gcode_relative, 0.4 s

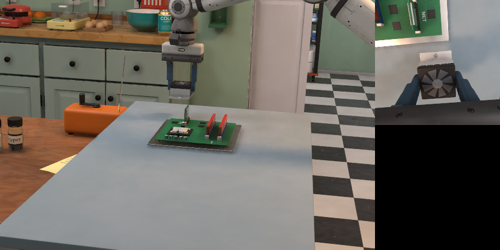R 745 -85 91, 0 1 -100, 99 15 0, 56. Camera 199 1553 480, 29 -91 -28, -95 -31 3

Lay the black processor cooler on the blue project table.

G91 G1 X7.8 Y-18.3 Z-51.2 A0.0 B0.0 C0.0 S45.7
